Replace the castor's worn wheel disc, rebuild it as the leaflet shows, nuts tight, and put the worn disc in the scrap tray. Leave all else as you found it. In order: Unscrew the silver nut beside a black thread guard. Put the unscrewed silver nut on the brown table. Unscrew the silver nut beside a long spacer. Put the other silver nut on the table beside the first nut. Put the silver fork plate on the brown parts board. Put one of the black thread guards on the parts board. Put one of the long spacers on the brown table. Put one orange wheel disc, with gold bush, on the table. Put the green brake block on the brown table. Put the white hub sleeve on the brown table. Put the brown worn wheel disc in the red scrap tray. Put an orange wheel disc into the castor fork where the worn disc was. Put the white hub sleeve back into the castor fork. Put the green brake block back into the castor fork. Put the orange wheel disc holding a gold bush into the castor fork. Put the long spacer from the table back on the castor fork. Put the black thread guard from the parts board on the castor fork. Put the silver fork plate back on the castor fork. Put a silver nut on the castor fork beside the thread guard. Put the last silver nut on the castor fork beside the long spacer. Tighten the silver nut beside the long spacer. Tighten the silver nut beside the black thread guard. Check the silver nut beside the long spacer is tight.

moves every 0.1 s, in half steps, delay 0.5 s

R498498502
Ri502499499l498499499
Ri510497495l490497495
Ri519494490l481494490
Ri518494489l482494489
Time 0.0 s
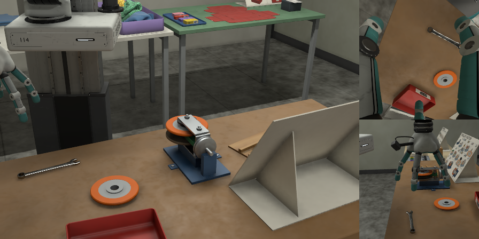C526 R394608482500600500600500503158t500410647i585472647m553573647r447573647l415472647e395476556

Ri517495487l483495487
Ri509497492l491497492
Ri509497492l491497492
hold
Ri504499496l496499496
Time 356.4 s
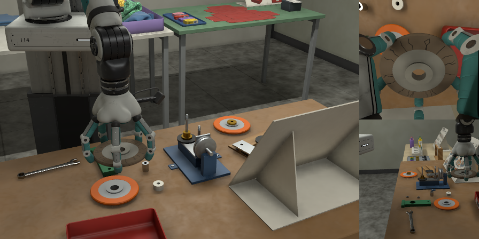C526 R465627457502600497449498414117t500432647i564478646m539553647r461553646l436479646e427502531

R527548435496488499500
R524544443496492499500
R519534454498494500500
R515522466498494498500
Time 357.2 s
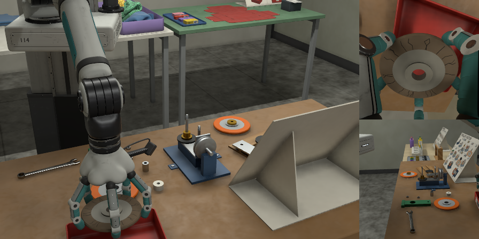C526 R468644425502600495466496406117t500432647i563478646m539553647r461553646l436479646e430539514

hold
hold
hold
R497500504
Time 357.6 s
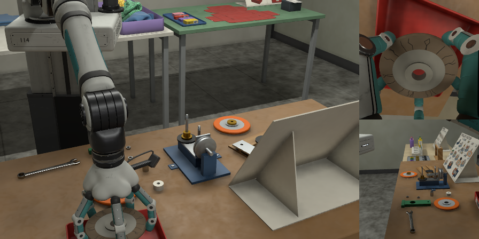C526 R470646421503600495467496406117t500432647i563478646m539553647r461553646l436479646e430548513

R497506504
R497510506
R497508504
R495508503
R497508504
R497510504
R499510504
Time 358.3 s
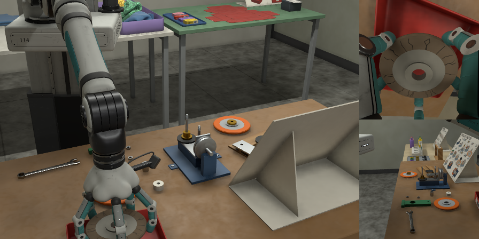C526 R470648422503600495467496406117t500432647i563478646m539553647r461553646l436479646e430549513

R497510504
R497508504
R495508503
R495508503
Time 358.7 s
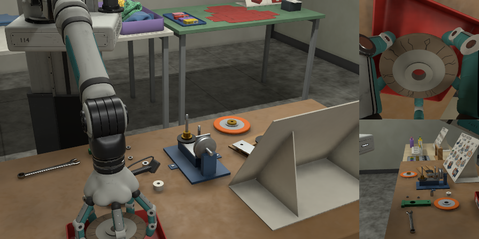C526 R470650422503600495467496406117t500432647i563478646m539553647r461553646l436479646e430550513

R495508503
R497508504
R497508504
R497508504
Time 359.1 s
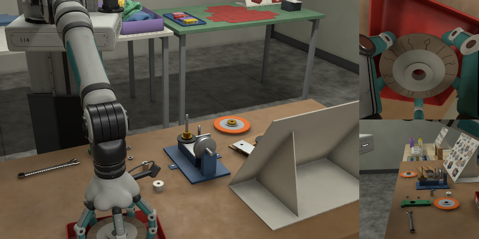C526 R470653422503600495467496406117t500432647i563478646m539553647r461553646l436479646e430553513

R498508502
R498506502
R497506504
R497506504
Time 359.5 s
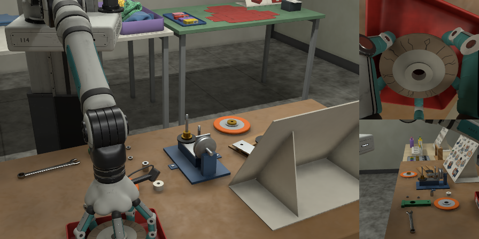C526 R469655422503600495467496406117t500432647i563478646m539553647r461553646l436479646e430555513

R497508504
R499510504
R499508506
R497506506
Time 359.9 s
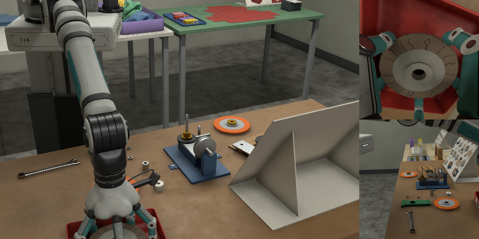C526 R469658422503600495467496406117t500432647i563478646m539553647r461553646l436479646e430558513

R497504504
R497504504r512484499l522504499
R497504504
R497504504
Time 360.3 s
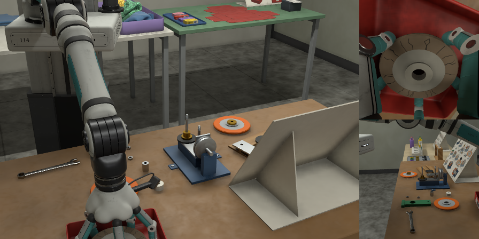C526 R470661422503600495467496406117t500432647i563478646m539553647r461553646l436479646e430560513

R497496504
hold
hold
hold
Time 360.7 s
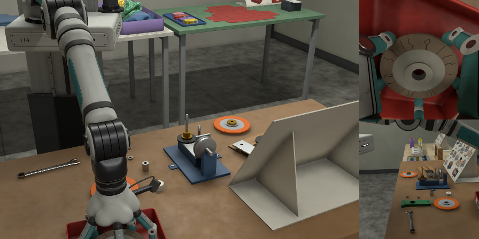C526 R470662422503600495467496406117t500432647i563478646m539553647r461553646l436478646e430562513

hold
hold
Rt500510500i485504500m493489500r508489500l515503500
Rt500503500i496501500m498497500r502497500l504501500
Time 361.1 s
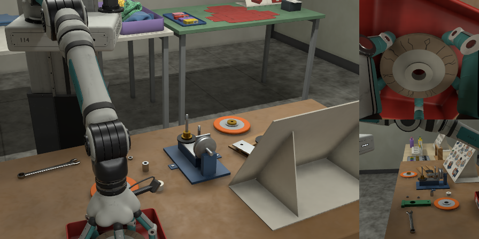C526 R470662422502600495467496406117t500432647i564478646m539553647r461553646l436478646e430562513

Rt500499500i501500500m500501500r500501500l499500500
Rm500501500
Rt500499500m500501500r500501500
Ri501500500m501500500r499500500l500499500
Rt500497500i503499500m502502500r498502500l497499500
Rt500496500i505498500m503504500r497505500l495498500
Rt500497500i504499500r498504500l496499500
Rt500499500i501500500l499500500
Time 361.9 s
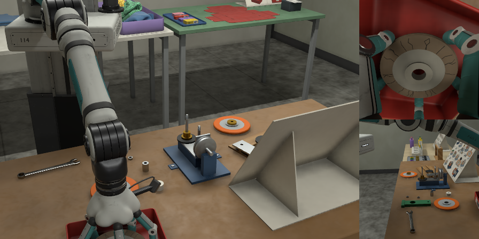C526 R470662422503600495467496406121t500430647i565478646m540555647r460555646l434478646e430562513

Ri500501500
hold
hold
hold
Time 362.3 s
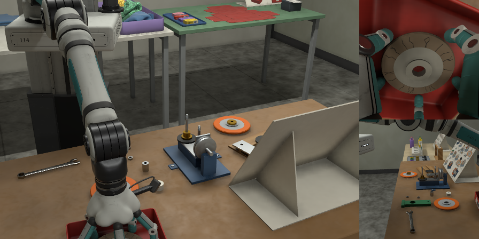C526 R470662422503600495467496406129t500426647i570477646m543558647r457559647l430477646e430562513

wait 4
R495496505
hold
hold
hold
R499490504
R499482506
R497468506
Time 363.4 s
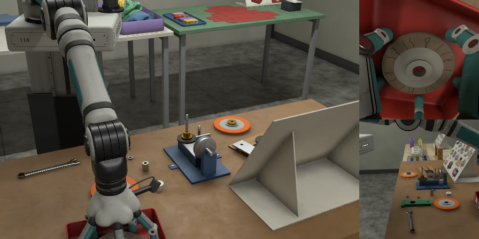C526 R469662422503600495467496406130t500426647i570477646m543558647r457559647l430477646e430560513

R495454505
R495436505
R496426512
R494436531
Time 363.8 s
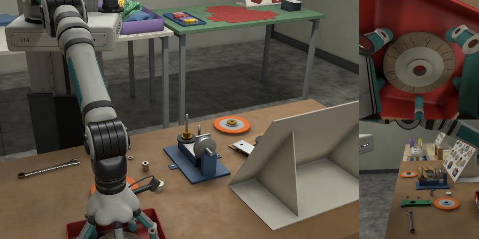C526 R469660422503600495467496406130t500426647i570477646m543558647r457559647l430477646e431558513

R488454553
R486468573502498502500t500498500i502499500m501503500r498502500l498500500
R483482589
R484492601502496500500t500498500m501502500r498502500
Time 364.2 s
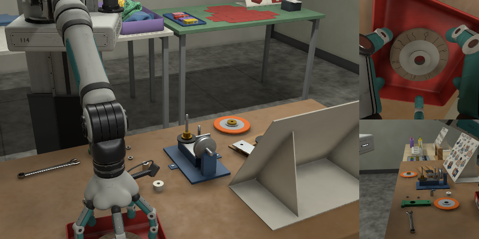C526 R469649423503600494467495406130t500426647i570477646m543558647r457559647l430477646e430545513

R483498607504494501500t500497500i503499500m502502500r498503500l497499500
R483500605504492503500t500498500r499502500
R485500603506492503500t500497500i503499500m502503500r498503500l497499500
R484500601506492501500r499502500
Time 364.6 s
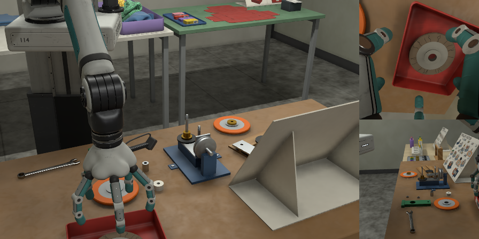C526 R467642438502600494468495405133t500425647i571477646m544560647r456560647l429477646e430523519

R482502598504492501500
R481516588504494503500
R487542565504494503500
R493558537
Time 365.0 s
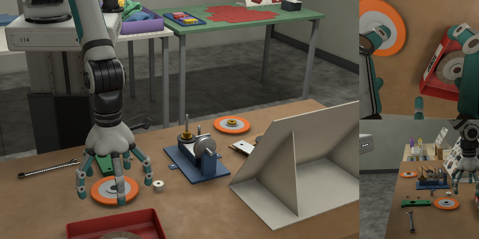C526 R464642460501600497473497404139t500422647i574476647m546563647r454563647l426476646e430508528

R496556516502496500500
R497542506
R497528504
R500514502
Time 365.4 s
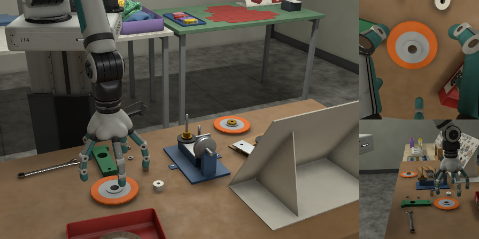C526 R460646478500600499478499402142t500421647i575476647m546564647r454564647l425476646e430502532

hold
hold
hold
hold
